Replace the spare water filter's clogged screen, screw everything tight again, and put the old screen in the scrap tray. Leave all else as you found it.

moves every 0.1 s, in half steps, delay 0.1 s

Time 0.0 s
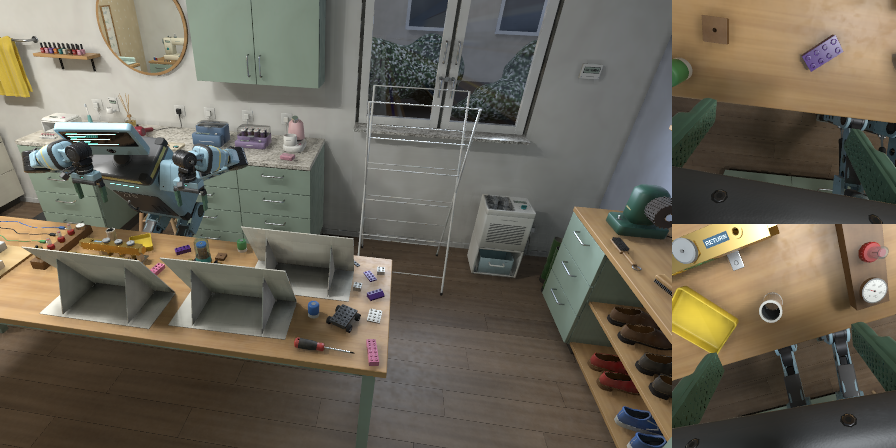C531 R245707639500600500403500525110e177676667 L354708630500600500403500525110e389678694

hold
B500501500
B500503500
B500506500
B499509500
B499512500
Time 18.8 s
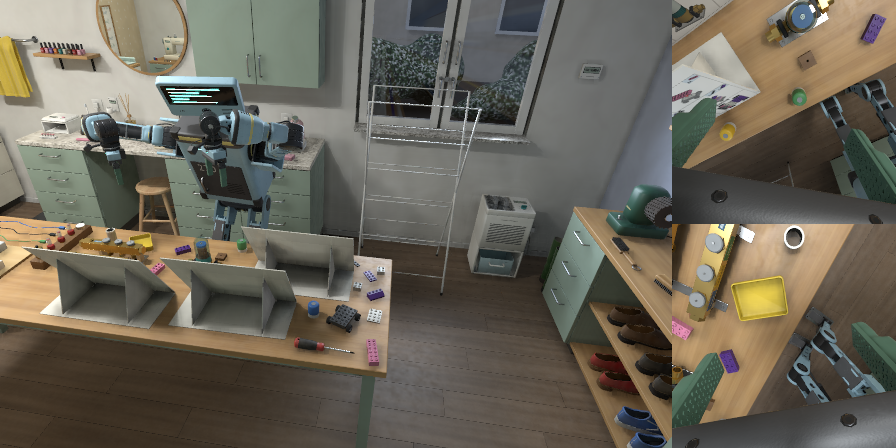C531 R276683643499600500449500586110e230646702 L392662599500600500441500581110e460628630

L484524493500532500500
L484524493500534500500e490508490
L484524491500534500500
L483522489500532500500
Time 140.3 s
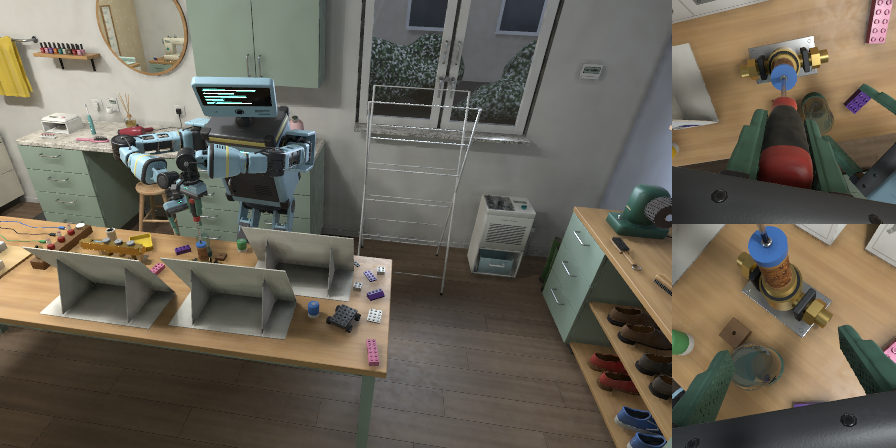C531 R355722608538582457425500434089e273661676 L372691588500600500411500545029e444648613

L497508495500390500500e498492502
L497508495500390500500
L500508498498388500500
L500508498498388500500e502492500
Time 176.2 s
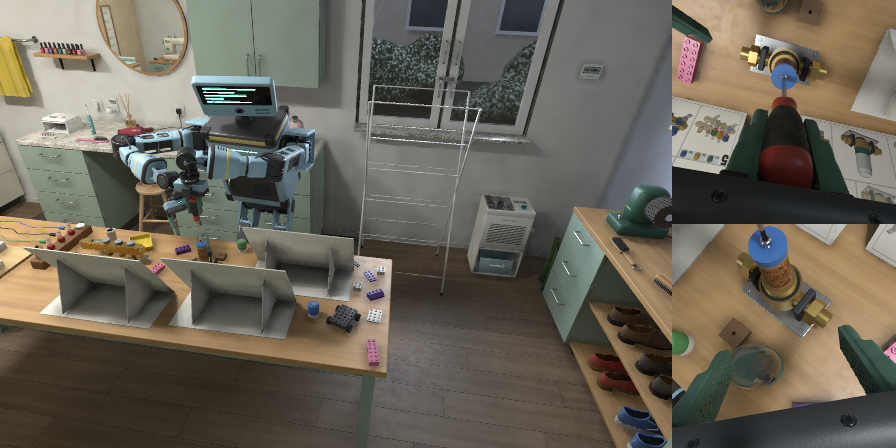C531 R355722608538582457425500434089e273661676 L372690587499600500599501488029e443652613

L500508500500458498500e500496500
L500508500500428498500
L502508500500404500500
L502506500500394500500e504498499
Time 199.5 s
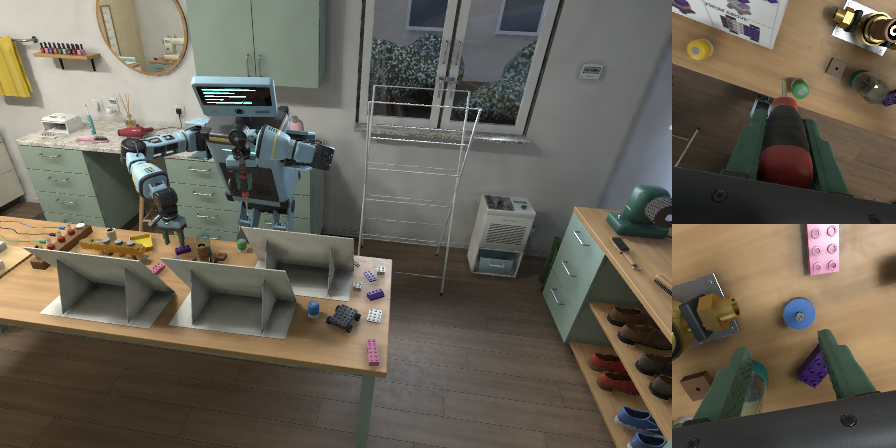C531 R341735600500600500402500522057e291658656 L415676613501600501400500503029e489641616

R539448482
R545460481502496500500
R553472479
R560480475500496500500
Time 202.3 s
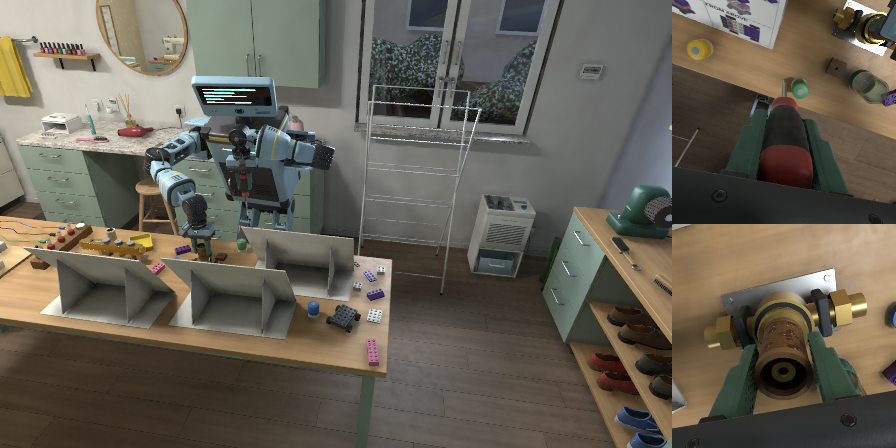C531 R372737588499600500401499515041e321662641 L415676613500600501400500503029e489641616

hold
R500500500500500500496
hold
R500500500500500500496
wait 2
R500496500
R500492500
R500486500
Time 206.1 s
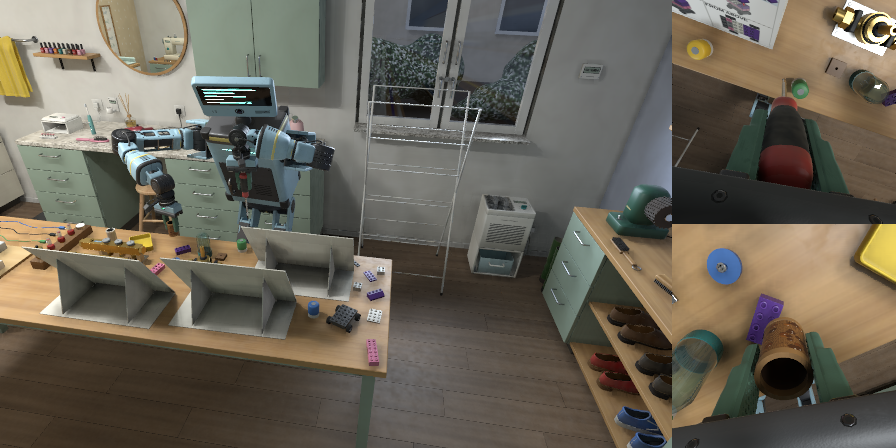C531 R327735627501600499410501543037e272655678 L415676613500600501400500503029e489642616

R461538541502508502500
R469548529500506500500
R478558521
R487550509
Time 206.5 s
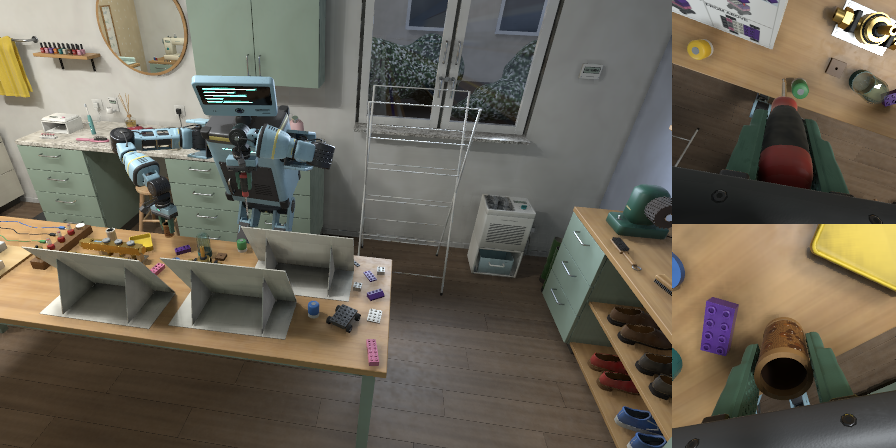C531 R320743635500600500412500548037e269657683 L415676613500600501400500503029e489640617

R493538506
R495530507
R497520505
R498516500
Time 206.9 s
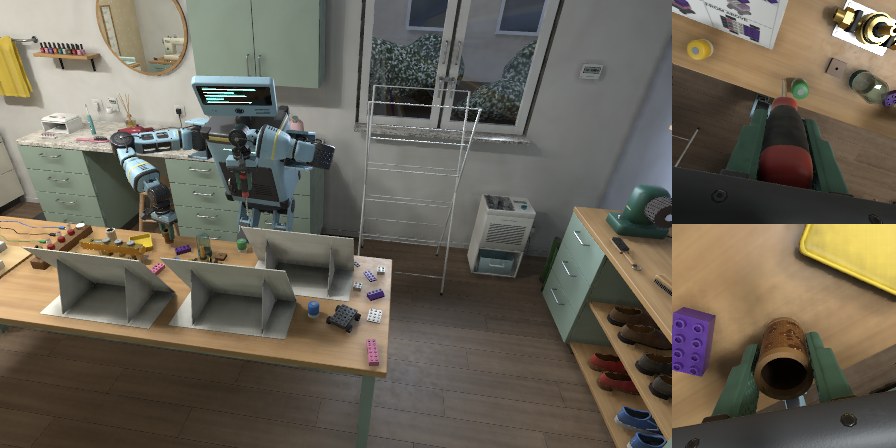C531 R318752636500600500412500548037e268662684 L415676613500600501400500503029e489640617

R500512498
R500512498
R500510498
R500506500
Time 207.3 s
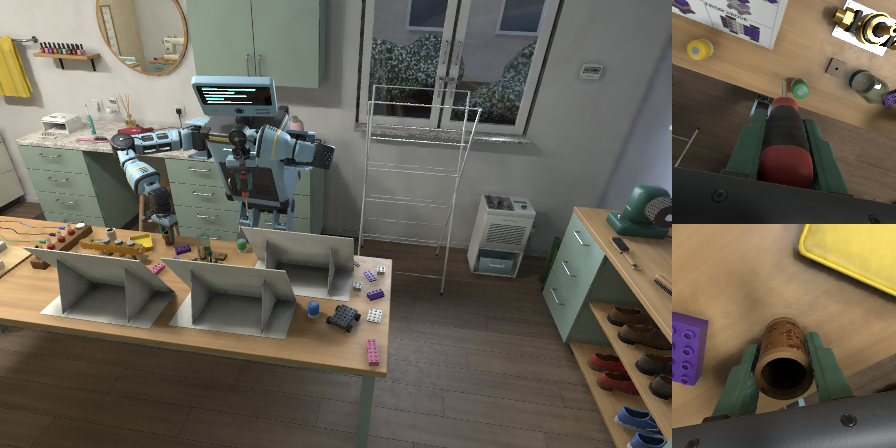C531 R318755636500600500412500548037e268664683 L415676613500600501400500503029e489640617

R500504500
hold
hold
R500506500
hold
R500508500
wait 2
R500508500500500500519
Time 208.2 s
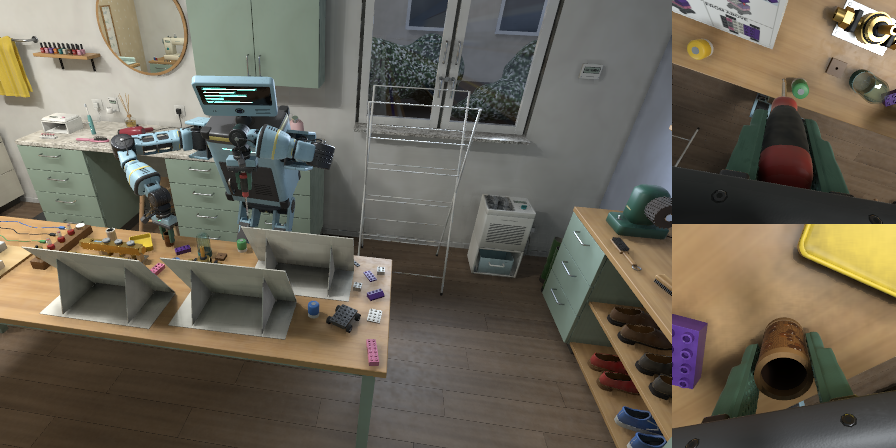C531 R318755636500600500412500548038e268664683 L415676613500600501400500503029e489640617

hold
hold
hold
R502486500
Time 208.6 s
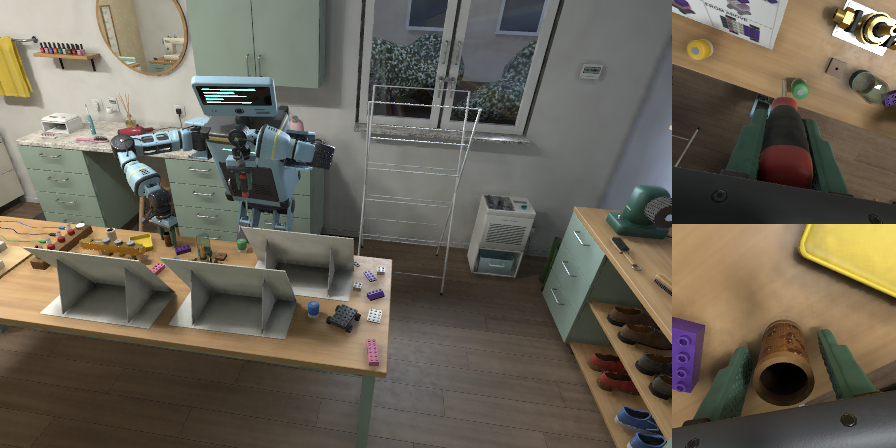C531 R318757636500600500412500548057e268664683 L415676613500600501400500503029e489640617

R500468500
R498448498
R496432499
R482432500500502500505
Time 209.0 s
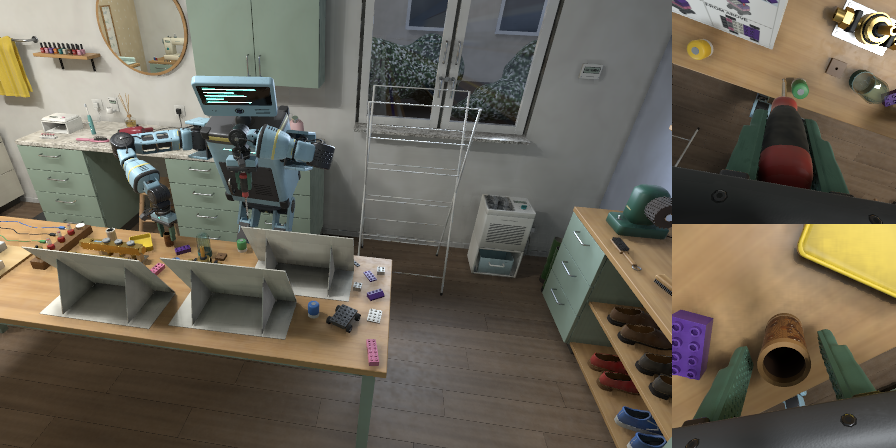C531 R318748636500600499412500548057e267660686 L415676613500600501400500503029e489640617

R457446501500504500500
R433464503502504500500e480486551
R419476504502506500500
R413482504500508500500
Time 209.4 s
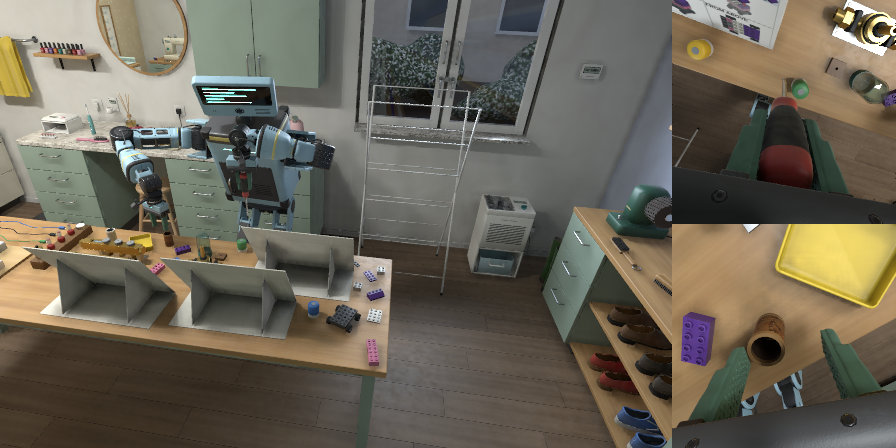C531 R307738636500600500414500550062e263657697 L415676613500600501400500503029e489640617

R411482504500508500500
R411486504500506500504
R410494500500506500500e492502538
R411502502500506502500
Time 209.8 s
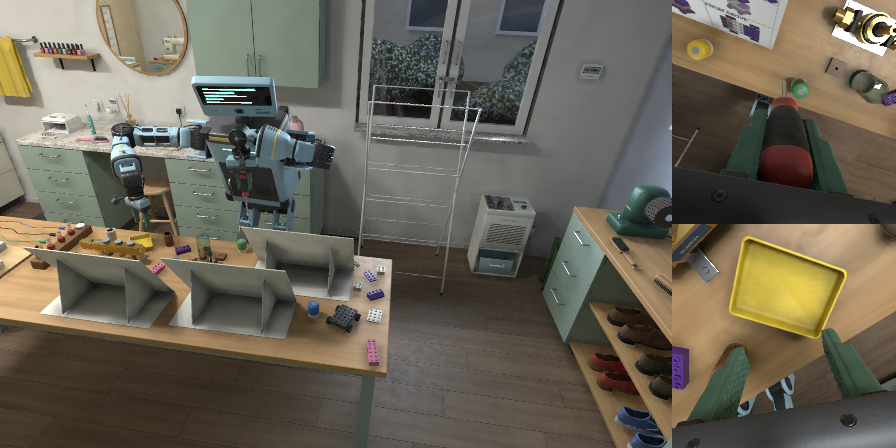C531 R290734637501600499416501554066e260658706 L415676613500600501400500503029e489640617

R411510504500506502500
R411514506500508500503
R411514506500508500500
R415512505500506502500
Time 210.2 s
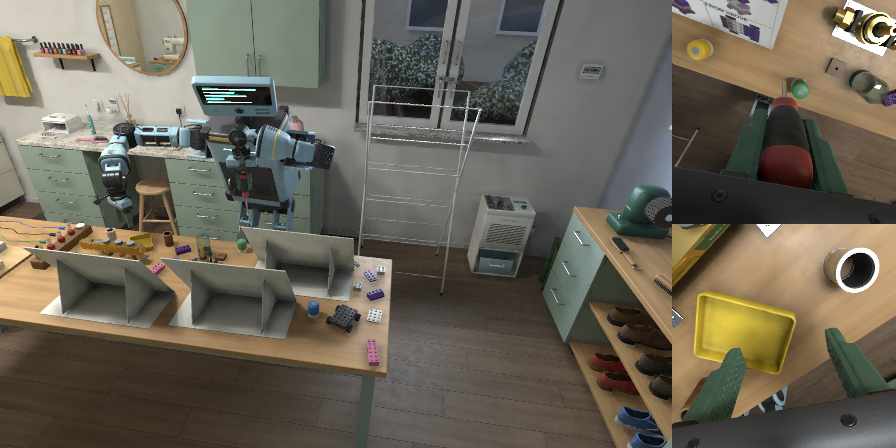C531 R269736638501600500419501559069e259661712 L415676613500600501400500503029e489640617

R429508502500504502500
R444506503500504500500
R460504502500504500500
R474504501e501494494
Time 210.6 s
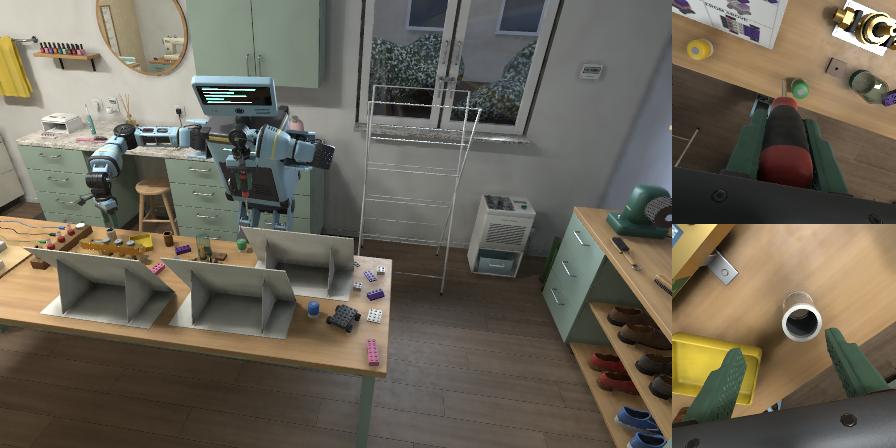C531 R255738639501600500421501561069e259662713 L415676613500600501400500503029e489640617

hold
hold
hold
hold
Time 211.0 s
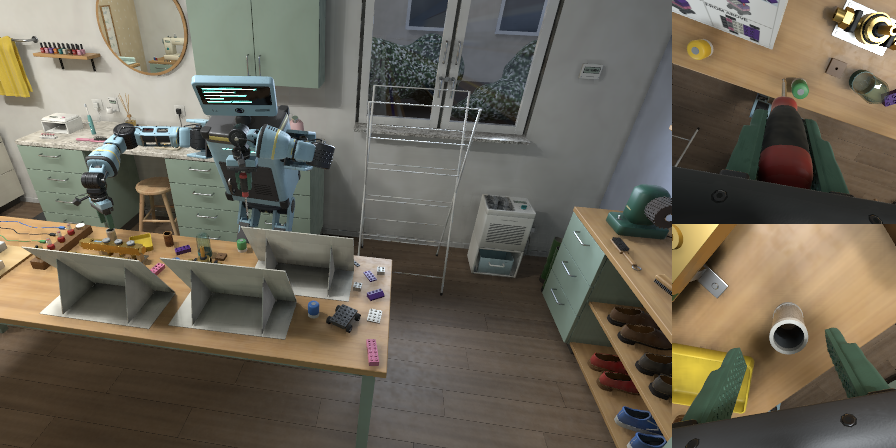C531 R252739639501600500422500562069e259661712 L415676613500600501400500503029e489640617

R498510502500500500503
R499522504500500502496
R499532506500500502496
R499536506500500502496
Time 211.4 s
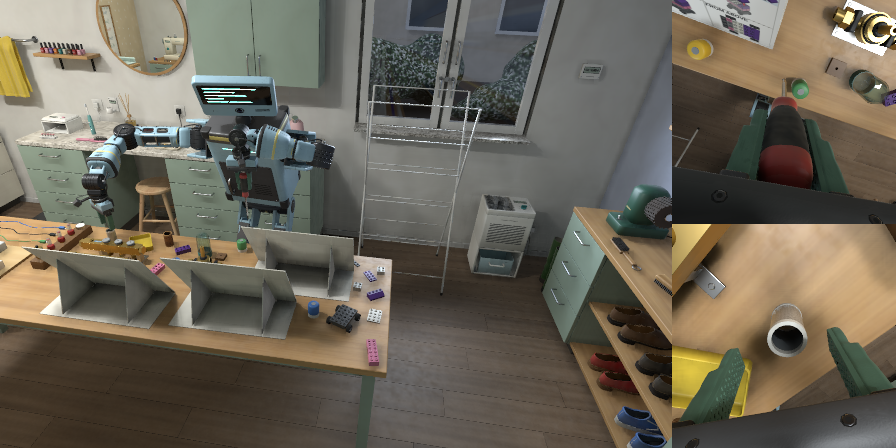C531 R252742640500600500422500562065e259662712 L415676613500600501400500503029e490640617

R499542506500502500496
R501544504498502500496
R500540502500500500496e501518496
R500532500500500500496
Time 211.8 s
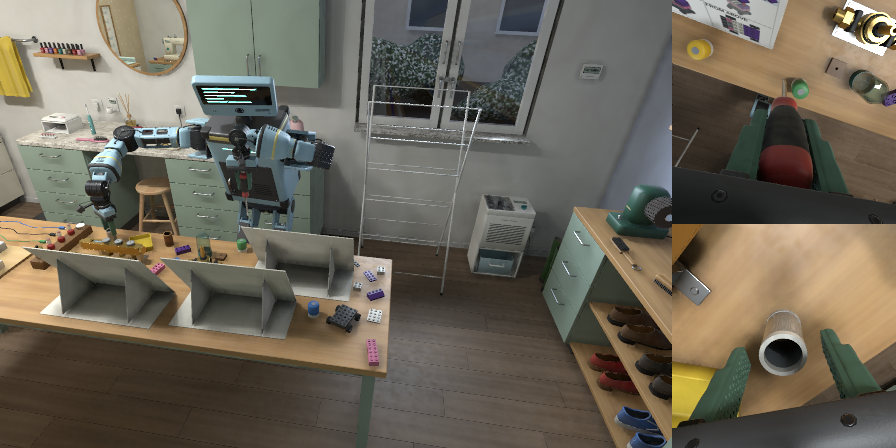C531 R252749640499600500422500563061e259664711 L415676613500600501400500503029e490640617

R498522500500500500496
R498516500500500500497
hold
hold
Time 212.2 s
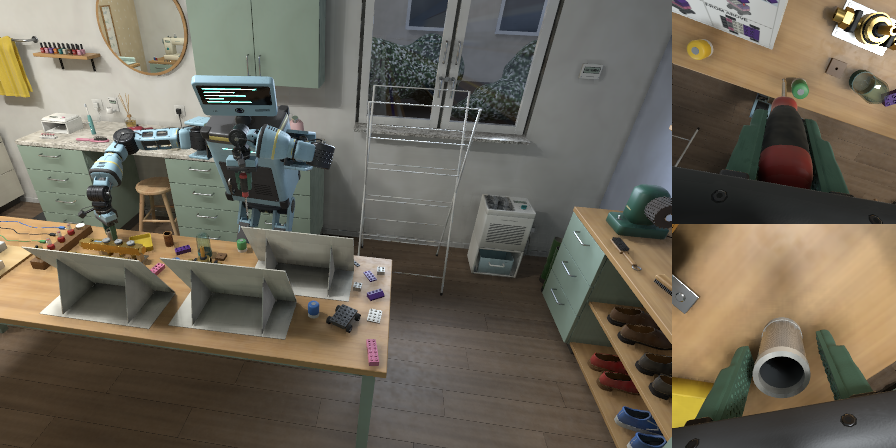C531 R252755641500600501422499563054e260666709 L415676613500600501400500503029e490640617

hold
R502500500498500500496
R504500497
R504498497500500500496
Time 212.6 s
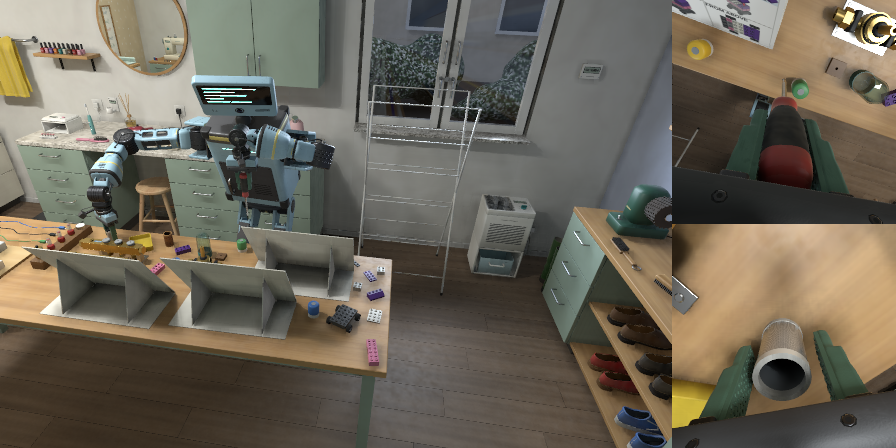C531 R252755641499600500422500563050e259666710 L415676613500600501400500503029e490640617

R502498500
R500500500500500500496
hold
R500500500500500500496
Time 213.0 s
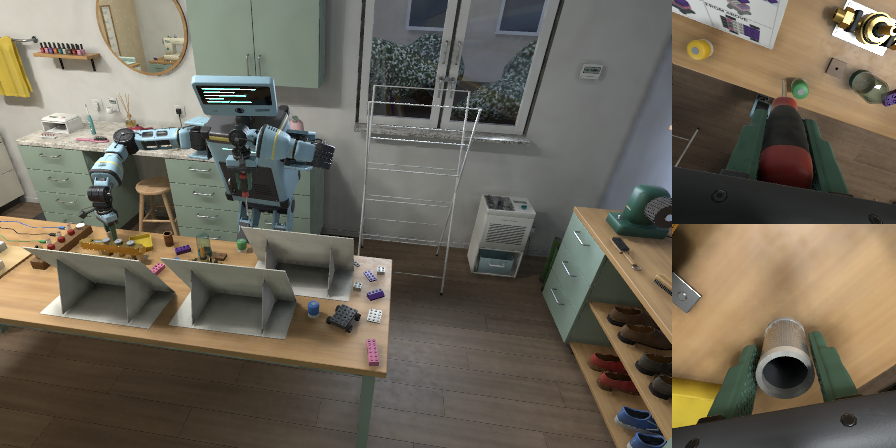C531 R252755640499600500422500563042e260666709 L415676613500600501400500503029e490640617

hold
R500500500500500500496
hold
R500500500500500500496
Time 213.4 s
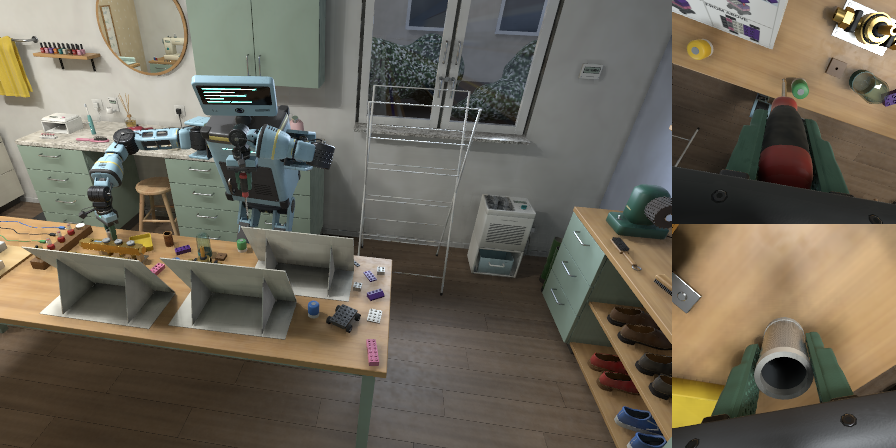C531 R252755640499600500422500563038e260666709 L415676613500600501400500503029e490640617

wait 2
R502480500
R504458501
R504438501
R506428501
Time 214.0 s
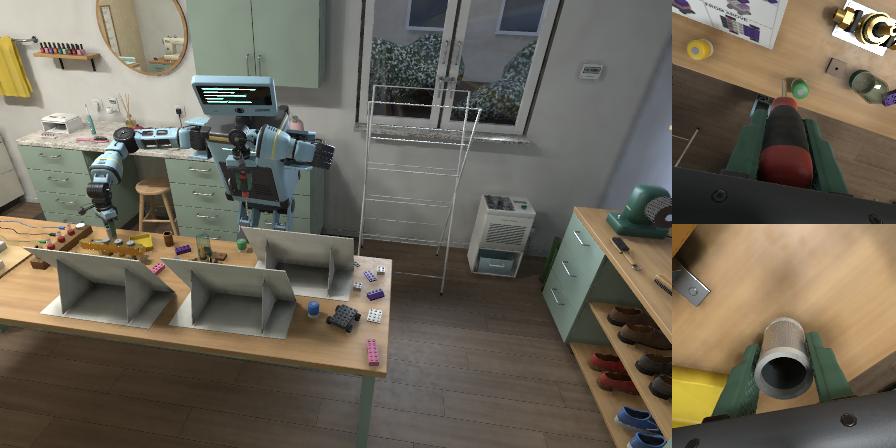C531 R253749640499600500422500563037e259665711 L415676613500600501400500503029e490640617

R515426493502498500500
R528436488502496500505
R551450479500492500500
R566464474500490500500e503482477
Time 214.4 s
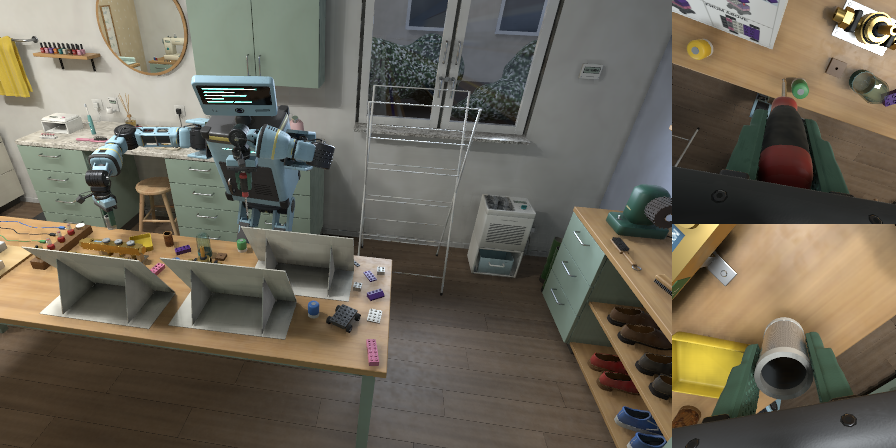C531 R257734639499600500421499561037e259662714 L415676613500600501400500503029e490640617

R574472473502488500500
R578472472502488498500
R578476472500488498500
R578476472500488500500
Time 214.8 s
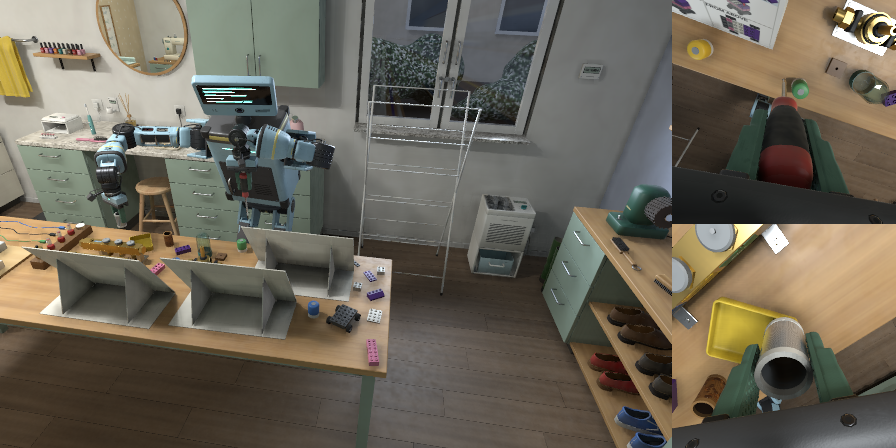C531 R276727632500600500415500553037e260658706 L415676613501600501400500503029e490640617

R579476469500488500500e513478452
R581478467500488498500
R579482467500490498500
R579484465500490500500
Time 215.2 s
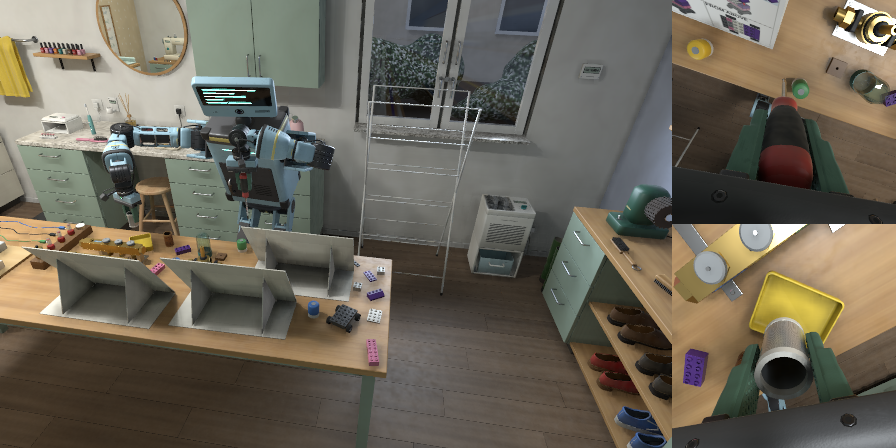C531 R293723625500600500411500546037e264655695 L415676613500600501400500503029e489641617

R579490465500490500500
R577492466500490500500e531484441
R576490464500490500500
R578488462500490498500
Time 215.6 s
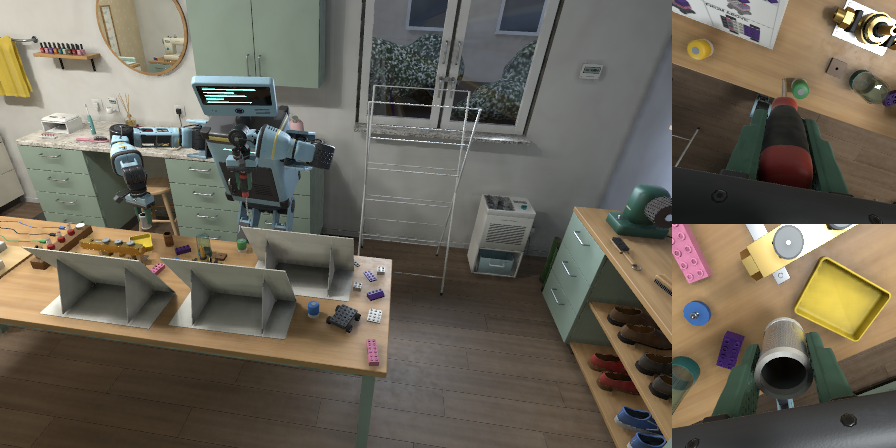C531 R307721618499600500408499540037e268652685 L415675613501600500400500503029e489640617

R580494463500490498500
R582490461500492500500e546488437
R581492465500492500500
R579492465500490500500
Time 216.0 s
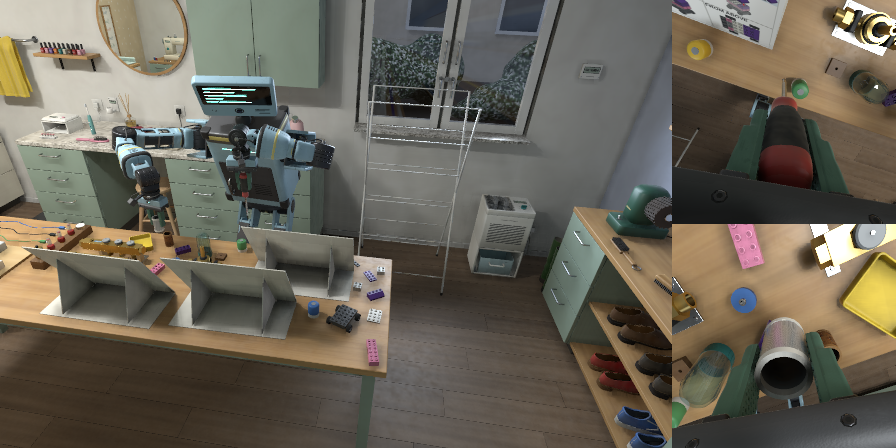C531 R327719609500600501405499533037e280650668 L415676613501600501400501503029e489641616

R578488464498490500500
R579490465500490500500e559492449
R579490465500490498500
R580490461498490498500
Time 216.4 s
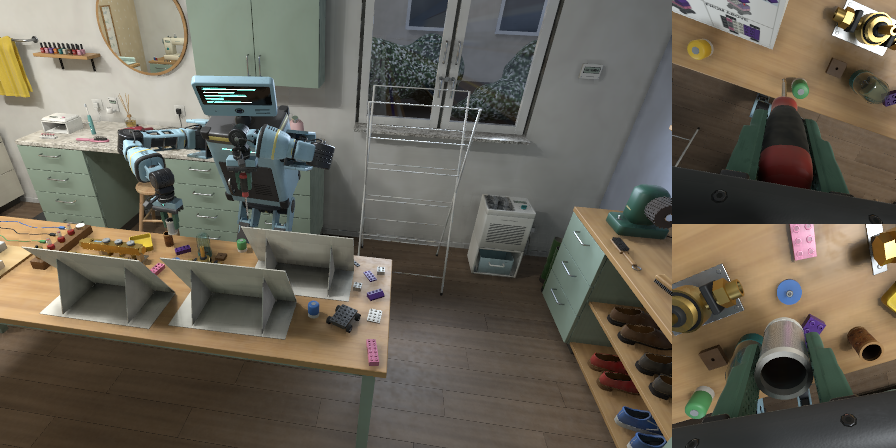C531 R344716601500600500403500525037e292648657 L415675613500600500400500503029e490640617

R578500464500492500500
R576498464500492500500
R578500464500492500500
R577502466498492500500e574502464
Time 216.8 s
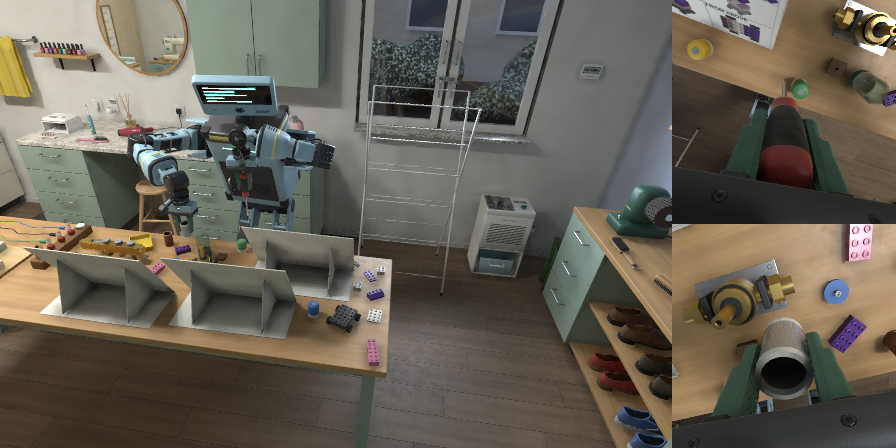C531 R358716594500600501402500520037e303650650 L415676613501600501400501503029e490640617

R565506470498492500500
R550510475498494500500
R531516483500496498500
R515520493
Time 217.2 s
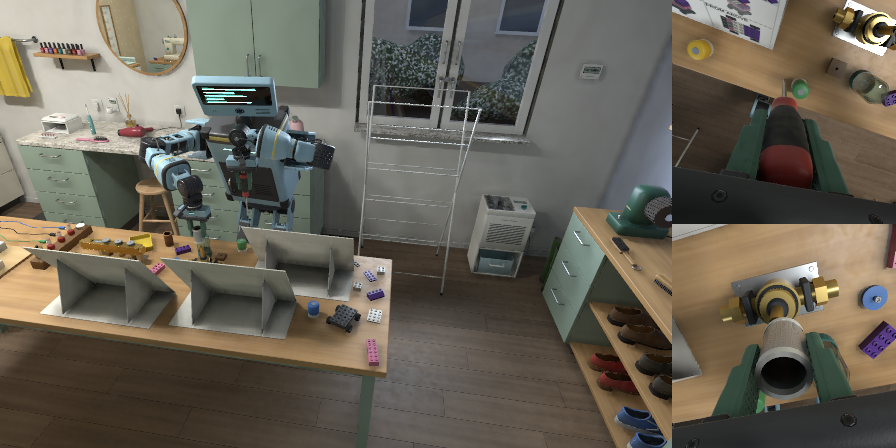C531 R372718588500600501401500515037e319652643 L415676613500600501400500503029e489640617

R504514497
hold
hold
hold
R500508500
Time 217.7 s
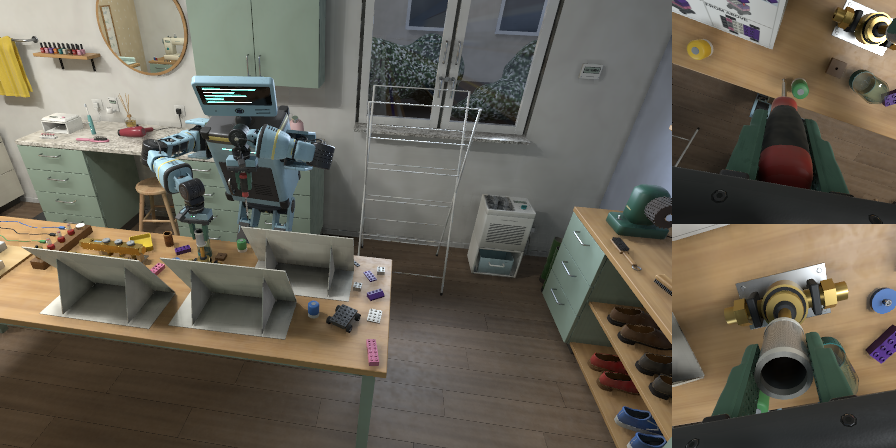C531 R372720588500600500401500515037e319653643 L415676613500600501400500503029e489640617

R500518500
R500528498
R500530498498500500500
R502534500
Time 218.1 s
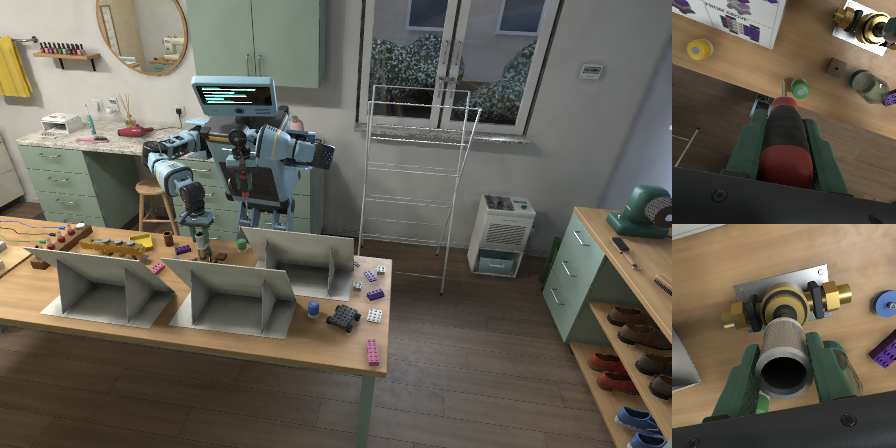C531 R372724588500600500401500515037e320655642 L415676613500600501400500503029e489640617

R502536500
R500534500
R500528500
R500520500
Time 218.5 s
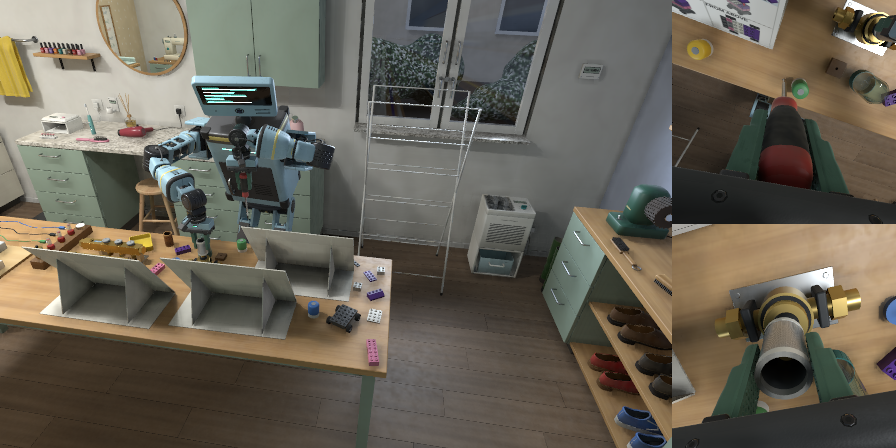C531 R373732588500600500401500515037e320659642 L415676613500600501400500503029e489640617

R500512500
R500506500
hold
hold
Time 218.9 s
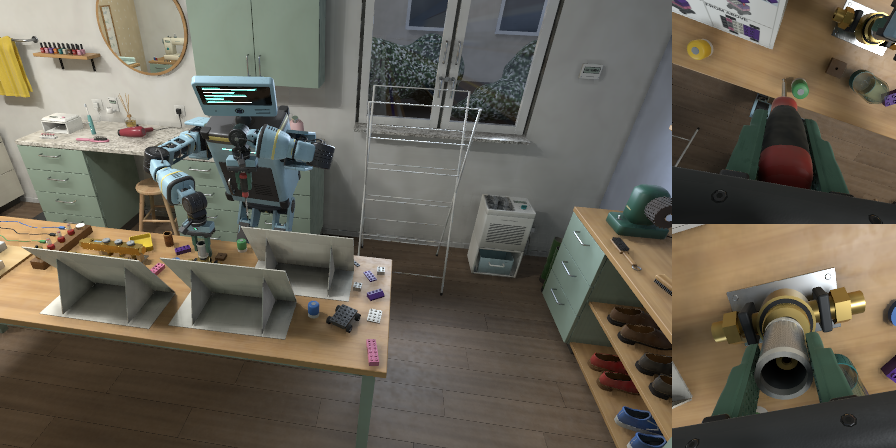C531 R373734588500600500401500515037e320661642 L415676613500600501400500503029e489640617

R498502500
R496504501
R496508501
R498508500
R498510500
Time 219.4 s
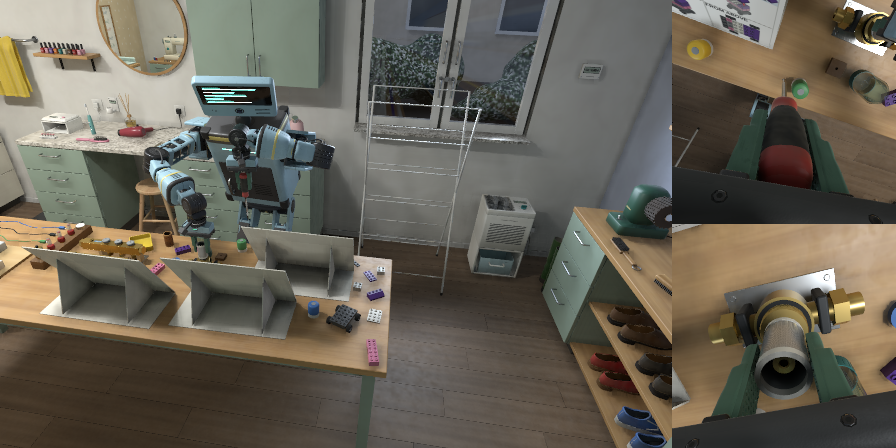C531 R372735588500600500401500515037e320661642 L415676613500600501400500503029e489640617

R500508500
R498508500
R498508500
R498508500
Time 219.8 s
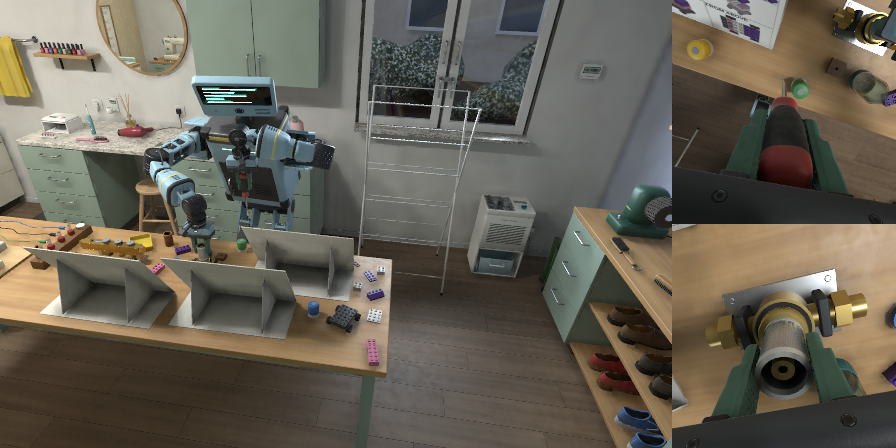C531 R372737588500600499401500515037e320663642 L415676613500600501400500503029e489640617

R500508500
hold
hold
R500504500
R500502500500500500519
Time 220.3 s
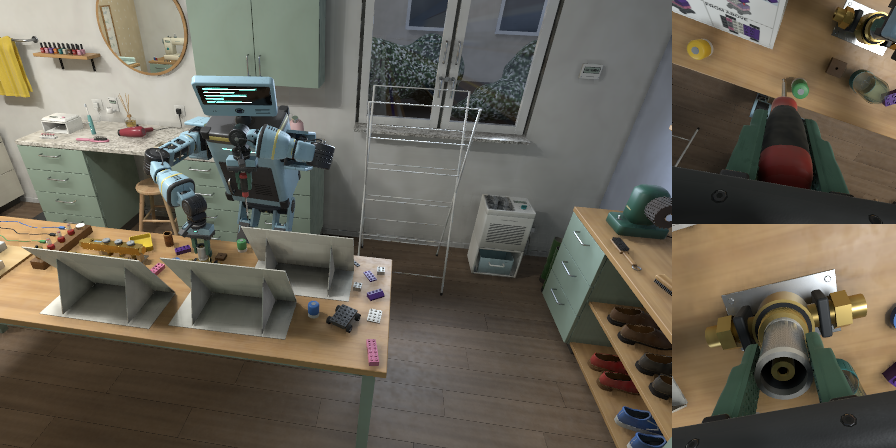C531 R372737588500600500401500515037e320663642 L415676613500600501400500503029e489640617

hold
hold
R500498500
R500496500
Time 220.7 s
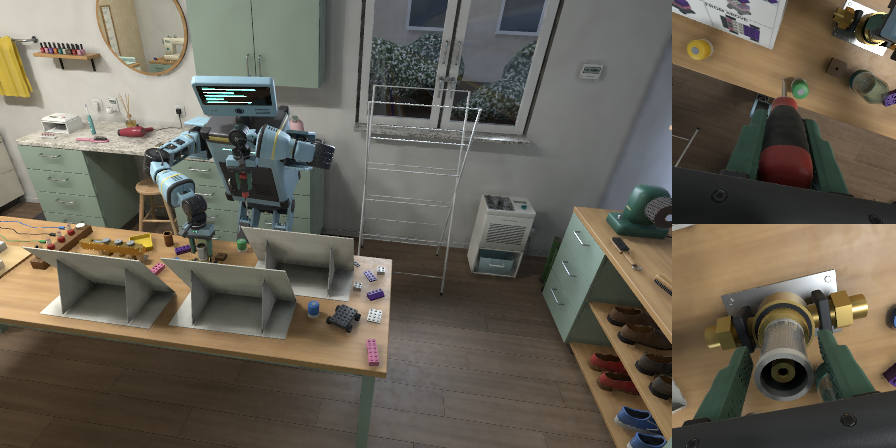C531 R372737588500600500401500515056e320663642 L415676613500600501400500503029e489640617

R500482500
R500468500
R500452500
R498448500
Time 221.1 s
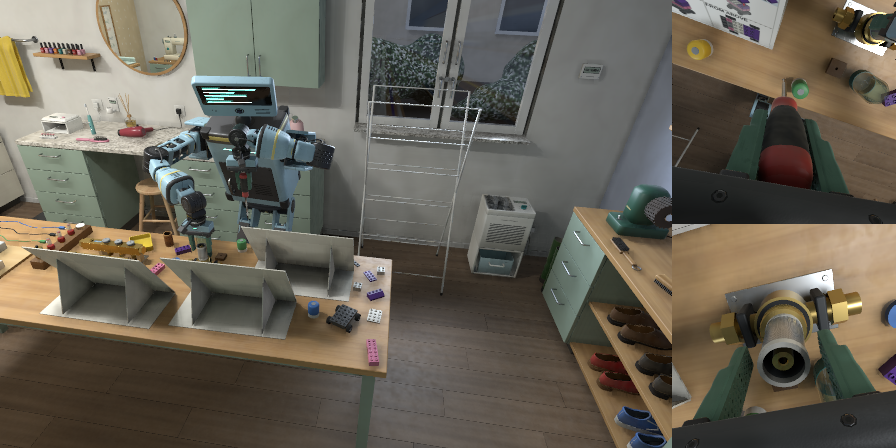C531 R372731588500600499401500515056e319659642 L415676613500600501400500503029e489640617

R485454505500502500500e487466507
R469468510502504502500
R454484516502506500500
R445502521502506500500
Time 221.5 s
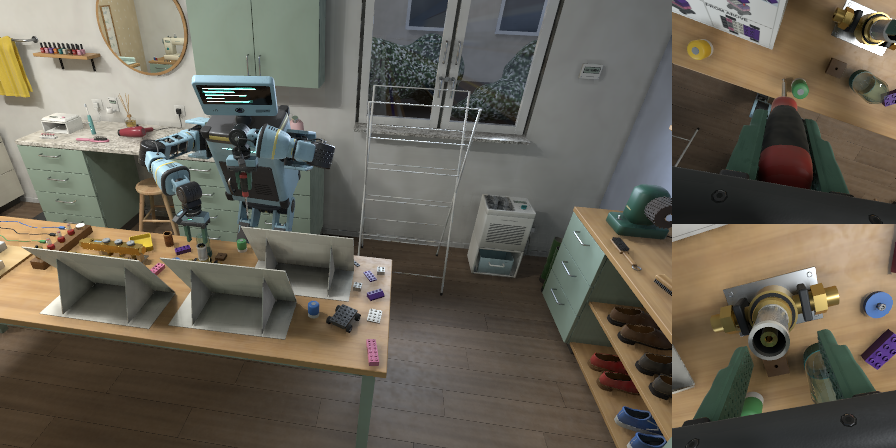C531 R368724589499600500401499516056e316654644 L415676613500600501400500503029e490640617

R441510522500506500500
R446518525500506500500
R450530525
R451538520500502502500
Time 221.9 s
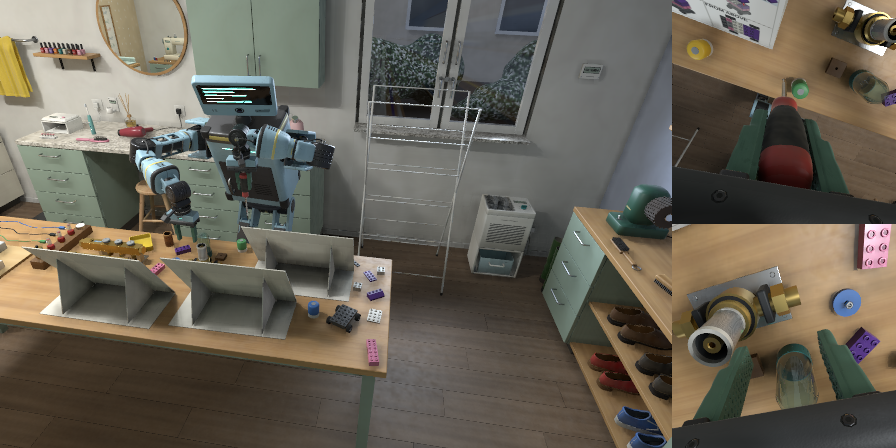C531 R356727594500600500402500521056e305654648 L415676613500600501400500503029e490640617

R451540518500502502500
R449538519
R451540520500502500500
R451542522500504500500
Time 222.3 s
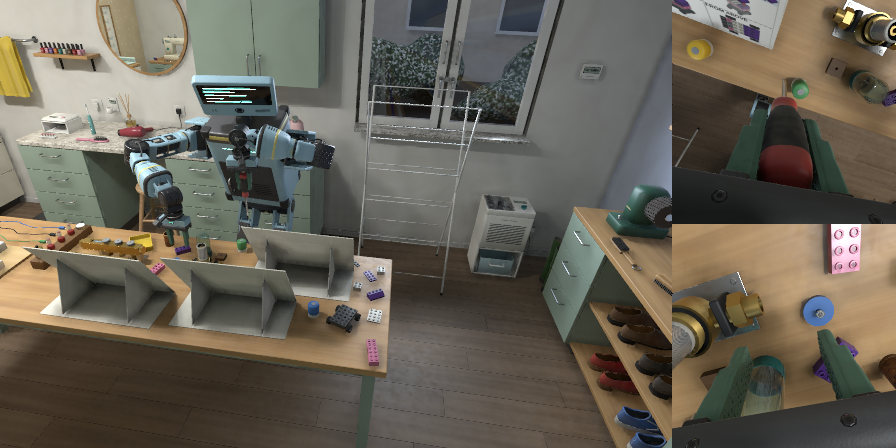C531 R345735598499600500402499522056e297658653 L415676613500600501400500503029e490640617

R459546521e471514518
R466548515
R479556508
R490558502
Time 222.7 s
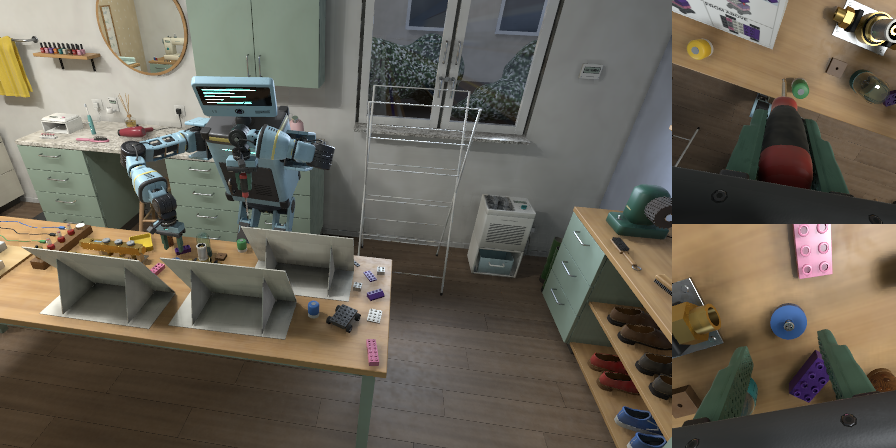C531 R336747602499600500403499524056e290663657 L415676613500600501400500503029e489641617

R496558503
R498548502
R498534500
R500524500
